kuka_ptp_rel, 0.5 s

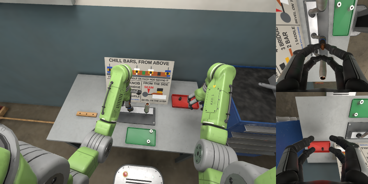R joints 13 -24 91 43 125 142 21, 474 -287 1024, 0 0 -100, -1 100 0, 40, tips 18 -28 147, 18 28 147, -18 28 146, -18 -28 146. L joints -12 -6 47 77 105 164 115, 480 111 983, 0 0 -100, -100 6 0, 9, tips 18 14 146, 18 -11 146, -18 -6 145, -18 5 145. Torso joints 806. Base. Head 5 55. Camera 106 7 1642, 57 5 -82, 9 -100 0

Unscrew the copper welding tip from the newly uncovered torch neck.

R: PTP_REL {A1 0.01, A2 0.06, A3 -0.04, A4 -0.04, A5 0.02, A6 -0.02, A7 0.00}
L: PTP_REL {A1 -0.34, A2 -1.64, A3 0.82, A4 1.12, A5 -0.38, A6 0.53, A7 20.85}
L: GRIP(0.0)
